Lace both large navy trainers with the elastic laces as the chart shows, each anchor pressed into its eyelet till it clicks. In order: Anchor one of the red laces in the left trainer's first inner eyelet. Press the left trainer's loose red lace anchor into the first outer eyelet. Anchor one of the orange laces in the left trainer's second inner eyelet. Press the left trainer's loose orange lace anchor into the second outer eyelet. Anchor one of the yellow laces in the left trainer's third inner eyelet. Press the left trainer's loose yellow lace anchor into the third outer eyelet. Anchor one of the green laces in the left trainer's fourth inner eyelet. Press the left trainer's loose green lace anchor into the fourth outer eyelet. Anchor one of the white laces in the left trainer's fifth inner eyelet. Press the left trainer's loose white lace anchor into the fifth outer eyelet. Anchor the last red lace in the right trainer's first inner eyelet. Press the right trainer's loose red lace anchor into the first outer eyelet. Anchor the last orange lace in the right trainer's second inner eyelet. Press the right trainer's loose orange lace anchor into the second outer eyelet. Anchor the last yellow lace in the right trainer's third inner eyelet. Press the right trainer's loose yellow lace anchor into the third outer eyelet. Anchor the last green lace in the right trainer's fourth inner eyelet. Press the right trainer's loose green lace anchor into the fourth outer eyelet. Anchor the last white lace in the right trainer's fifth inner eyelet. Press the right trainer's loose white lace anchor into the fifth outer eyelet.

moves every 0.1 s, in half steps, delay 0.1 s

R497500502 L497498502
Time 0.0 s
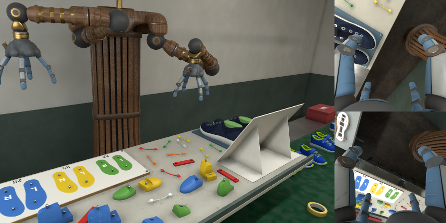C518 R344558522500600500593500538196t500390679i609500679m500609679r391500679e439489564 L540585611500600500407500462196t500610679i610500679m500390679r390500679e582556696

L502498508
L515498517
L532498534
L553498552
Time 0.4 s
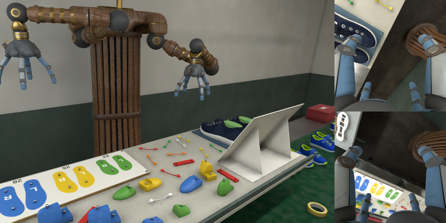C518 R344558522500600501593500538196t500390679i609500679m500609679r391500679e439489564 L543585613500600500407500462196t500610679i610500679m500390679r390500679e582556699

L564498567
L568498574
L565498580
L559496583
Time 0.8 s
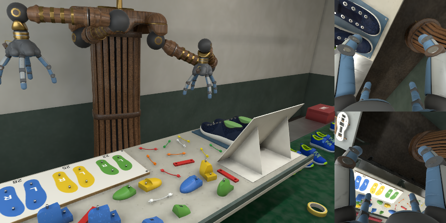C518 R344558523500600500593500538196t500390679i609500679m500609679r391500679e439489564 L555585625499600500407499462196t500610679i610500679m500390679r390500679e579556718

L555496588
L550498591e458504589
L546500596
L542500596
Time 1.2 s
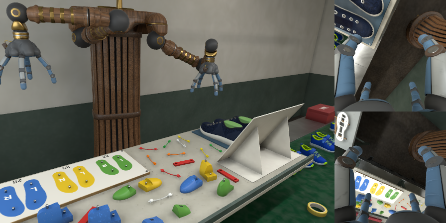C518 R344558523500600501593500538196t500390679i609500679m500609679r391500679e438489564 L570585647499600499407499462196t500610679i610500679m500390679r390500679e570556740

L535498598
L530496601
L523496600
L518498596
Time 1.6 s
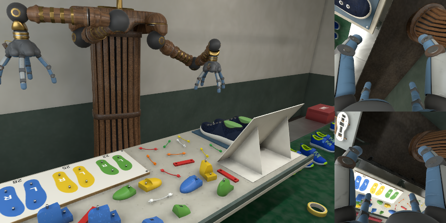C518 R344558523500600501593500538196t500390679i609500679m500609679r391500679e438489564 L578585669499600499407499462196t500610679i610500679m500390679r390500679e557556760

L511498577
L506498552
L503498528
hold
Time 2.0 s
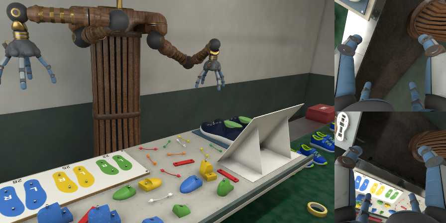C518 R344558523500600500593500538196t500390679i609500679m500609679r391500679e438489564 L581585683500600499407499462196t500610679i610500679m500390679r390500679e545556772

hold
hold
hold
hold
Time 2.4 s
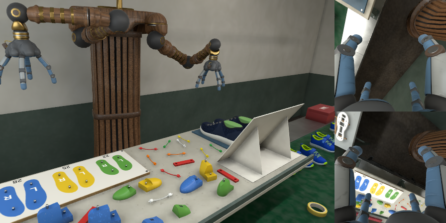C518 R344558522499600501593500538196t500390679i609500679m500609679r391500679e439489564 L581585684500600500407500462196t500610679i610500679m500390679r390500679e545556772

hold
L495496503
hold
hold
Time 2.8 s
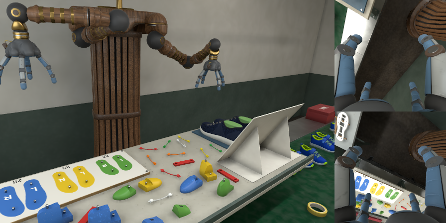C518 R344558523500600500593500538196t500390679i609500679m500609679r391500679e439489564 L581585684500600500407500462196t500610679i610500679m500390679r390500679e545556772

L496498500
hold
R496500500 L497498502
R482504497501494513500
R465508493504488530500
R452512487507482550500
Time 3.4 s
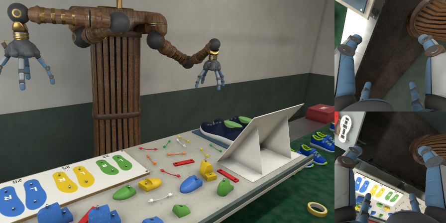C518 R341558522492600501591506541196t500390679i609500679m500609679r391500679e439491564 L581585684500600500407500462196t500610679i610500679m500390679r390500679e545556772

R441512480509476565500
R444494466509470574500
R457472451506466576500
R478452436503464575500
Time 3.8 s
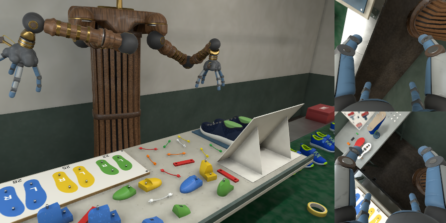C518 R329558516447585501570542558196t500390679i609500679m500610679r391500679e449514570 L581585684500600500407500462196t500610679i610500679m500390679r390500679e545556772

R497436425502462576500
R520426418499460575500
R541424412498460574500
R563424411497458572500
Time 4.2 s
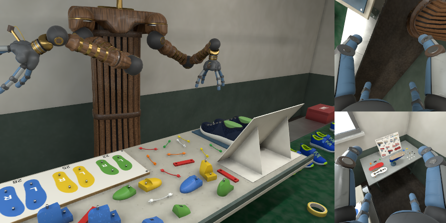C518 R329542498413546482520567572196t500390679i609500679m500610679r391500679e454543583 L581585684500600500407500462196t500610679i610500679m500390679r390500679e544556773

R581426409495456569500
R596434412495456566500
R610448415494456564500
R619468419494454564500
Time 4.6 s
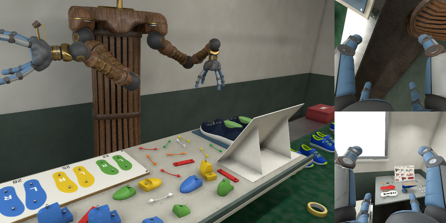C518 R348525478412500453465564568196t500390679i609500679m500610679r391500679e449567594 L581585684500600500407500462196t500610679i610500679m500390679r390500679e545556772

R624488423495452561500
R624514430497448560500
R617534439498444559500
R586542457498448555500
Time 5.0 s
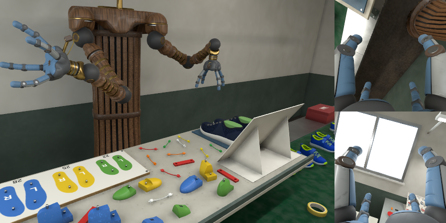C518 R377523460441465427420539545196t500390679i609500679m500610679r391500679e435590603 L581585684500600500407500462196t500610679i610500679m500390679r390500679e545556772

R551536476497456549500
R527532486496462544500
R515522493498472532500
R504514500500484519500
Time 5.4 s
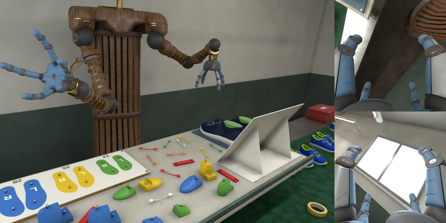C518 R389530454479451416402509519196t500390679i609500679m500610679r391500679e413607608 L581585684500600500407500462196t500610679i610500679m500390679r390500679e545556772

R502504503498490513500
R499502503499492510500
R496502500498492508500
R496500500498492508500
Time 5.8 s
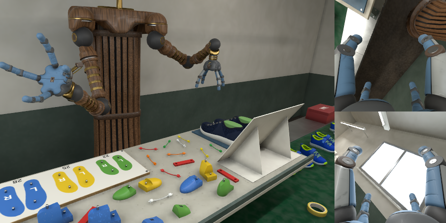C518 R391531454490449415401501511196t500390679i609500679m500610679r391500679e403611609 L581585684500600500407500462196t500610679i610500679m500390679r390500679e545556772

R493504500501494509500
R497498502499494510500
R499502503499492510500
R497504502498494508500
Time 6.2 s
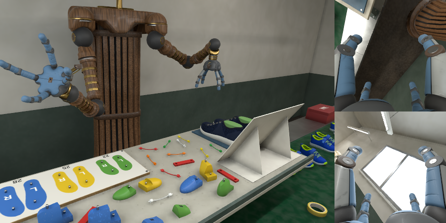C518 R391532453497448415400494507196t500390679i609500679m500610679r391500679e395613608 L581585684500600500407500462196t500610679i610500679m500390679r390500679e545556772

R497498502498494508500
R494504501501494509500
R499500503499492510500
R499500503498492508500
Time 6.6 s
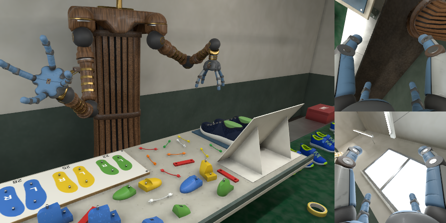C518 R391533453504448415401488503196t500390679i609500679m500610679r391500679e385615607 L581585684500600500407500462196t500610679i610500679m500390679r390500679e545556772

R494504501498494508500e445506494
R497502502499494510500e446504493
R497500502501492509500e451500492
R498498501500492507500
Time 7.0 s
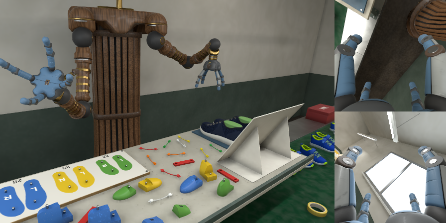C518 R392534453511447416402482499196t500390679i609500679m500610679r391500679e374616606 L581585684500600500407500462196t500610679i610500679m500390679r390500679e545556772

R498502501500494507500
R498502501498494508500
R498500501498494508500
R494502501498494508500
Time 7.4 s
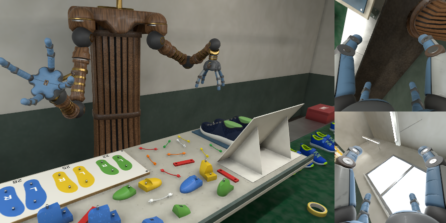C518 R393534453518448416403475494196t500390679i609500679m500610679r391500679e365616605 L581585684500600500407500462196t500610679i610500679m500390679r390500679e545556772

R498502501498492508500e478498495
R498502501498492508500
R499500503498492508500
R497500502499494510500
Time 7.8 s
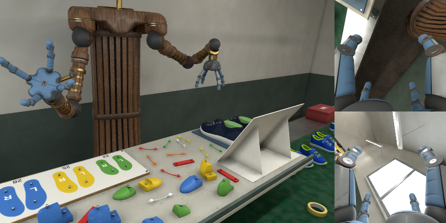C518 R393535453526449418405470489196t500390679i609500679m500610679r391500679e359616604 L581585684500600500407500462196t500610679i610500679m500390679r390500679e545556772

R496502500501494509500
R496502500500494507500
R497502499500494507500
R498502501500494507500
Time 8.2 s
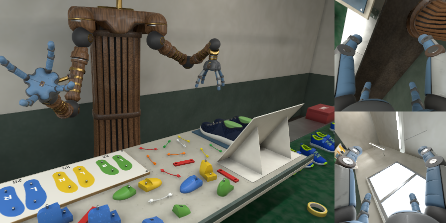C518 R394536453532450419408464485196t500390679i609500679m500610679r391500679e357615604 L581585684500600500407500462196t500610679i610500679m500390679r390500679e545556772

R498500501498494508500
R498502501498494508500
R499512505500480519500
R502528511500464535500
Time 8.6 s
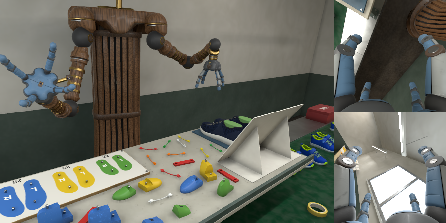C518 R395537453541452422412457480196t500390679i609500679m500610679r391500679e356615603 L581585684500600500407500462196t500610679i610500679m500390679r390500679e545556772

R497528523497454542500
R491512543494446541500
R484494563491444540500
R485466588486444546500e417442443
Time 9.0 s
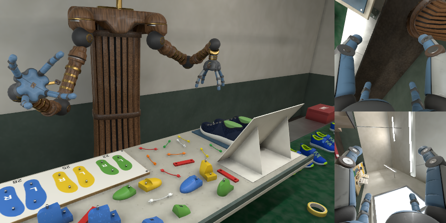C518 R396542461576467444439434456196t500390679i609500679m500610679r391500679e346610596 L581585684500600500407500462196t500610679i610500679m500390679r390500679e545556772

R493444609478444553500e408428436
R510444618473446560500e405418436
R531458617473452568500e415414437
R549482613475458571500e433416440
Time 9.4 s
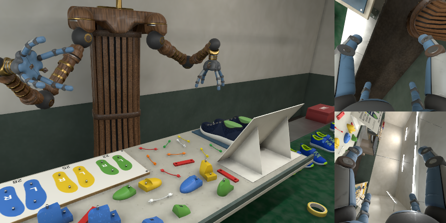C518 R398533485598497480488412455196t500390679i609500679m500610679r390500679e328597586 L580585684500600500407500462196t500610679i610500679m500390679r390500679e545556772

R562506610476460573500e452418443
R564532606476464573500e466424448
R557554603476466573500e477430451
R539574600477466574500e483438456
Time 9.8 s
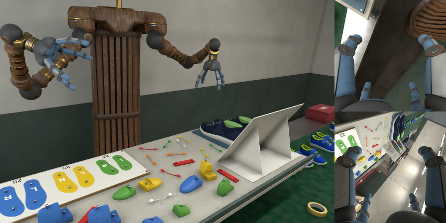C518 R410539509588547502546415476196t500390679i609500679m500610679r390500679e317581575 L581585684500600500407500462196t500610679i610500679m500390679r390500679e545556772

R519588598477466574500e489444462
R491598597477466574500e486454473
R463602590479466573500e482462483
R435594581480468571500e464452491
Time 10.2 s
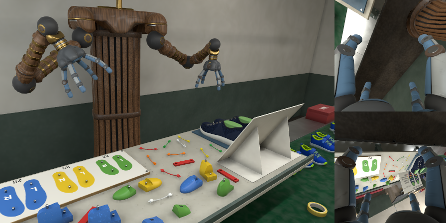C518 R411561530549587507587451505196t500390679i609500679m500610679r390500679e313571568 L581585684500600500407500462196t500610679i610500679m500390679r390500679e545556772

R414584575482468567500e433420498
R417564559488476554500e423400500
R431546541493484539500e436400499
R461524524497490523500e465432496
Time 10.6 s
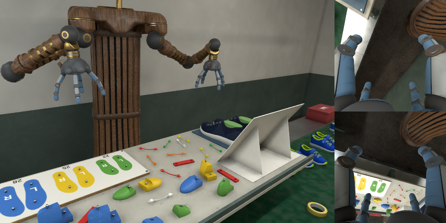C518 R393578544507600500596494527196t500390679i609500679m500610679r390500679e300557569 L581585684500600500407500462196t500610679i610500679m500390679r390500679e545556772

R485506509
hold
R500500500
hold
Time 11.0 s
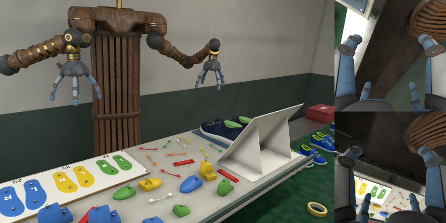C518 R390580545500600500595500530196t500390679i609500679m500610679r390500679e296548568 L581585684500600500407500462196t500610679i610500679m500390679r390500679e545556772

B504503503
B513510509
B523518517
B532525523
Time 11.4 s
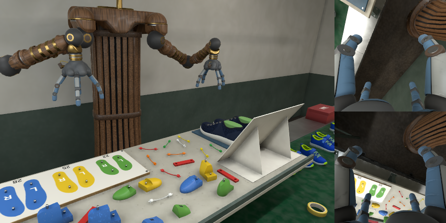C518 R395580543501600500595499531196t500390679i609500679m500610679r390500679e300548565 L583584685500600500408500460196t500610679i610500679m500390679r390500679e546556772

B539531528
B545535532
B548538535
B550540537
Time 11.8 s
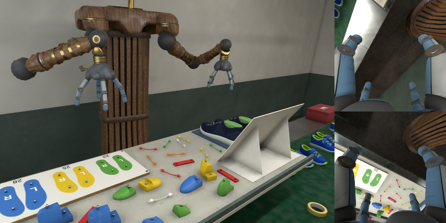C518 R430580531500600500592500540196t500390679i609500679m500610679r390500679e329548546 L604585689500600500412500452196t500610679i610500679m500390679r390500679e557556773

B549540537
B547538535
B543534532
B537529527
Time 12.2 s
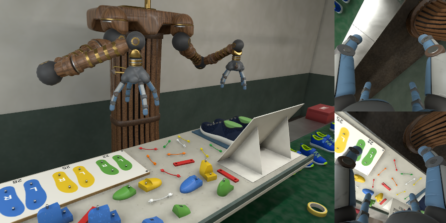C518 R471580521500600500587500550196t500390679i609500679m500610679r390500679e369548525 L627585697500600500418500443196t500610679i610500679m500390679r390500679e571556775

B530523522
B521516516
B511509509
hold
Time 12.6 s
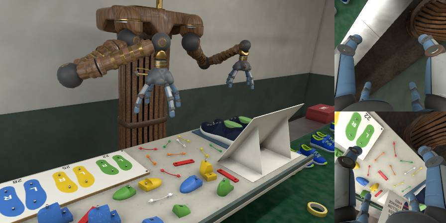C518 R494580517499600500584500555196t500390679i609500679m500610679r390500679e395548514 L640585702499600500421499438196t500610679i610500679m500390679r390500679e579556778

hold
hold
hold
hold
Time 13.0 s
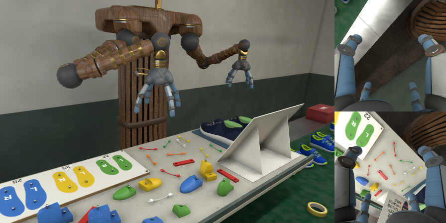C518 R493580517500600500584500555196t500390679i609500679m500610679r390500679e397548513 L638584703500600500421500438196t500610679i610500679m500390679r390500679e580556778

hold
hold
hold
hold
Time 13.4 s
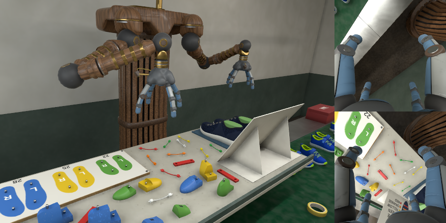C518 R494580517500600500584500555196t500390679i609500679m500610679r390500679e397548513 L639585703500600500421500438196t500610679i610500679m500390679r390500679e580556778

hold
Ri502500499r498500499
Ri512500495r488500495
Ri521500490r479500490
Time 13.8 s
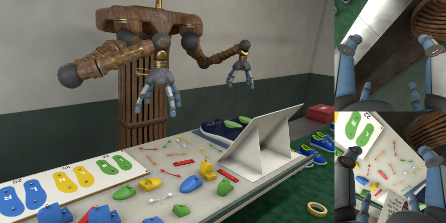C518 R494580517500600500584500555196t500390679i611500678m500610679r389500678e397548513 L639585703500600500421500438196t500610679i610500679m500390679r390500679e580556778

Ri525500486r475500486
Ri518500489r482500489
Ri514500490r486500490
Ri510500492r490500492
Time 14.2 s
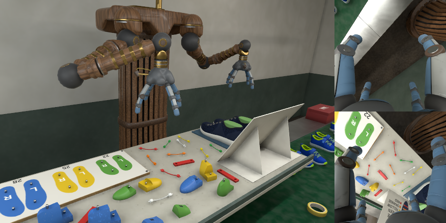C518 R494580517500600500584500555196t500390679i637500665m500610679r363500665e397548513 L639585703500600500421500438196t500610679i610500679m500390679r390500679e580556778

Ri508500494r492500494
hold
R495506503500496500500t500505500m500494500e493492500
R491520505500488500500t500511500m500489500e480480502
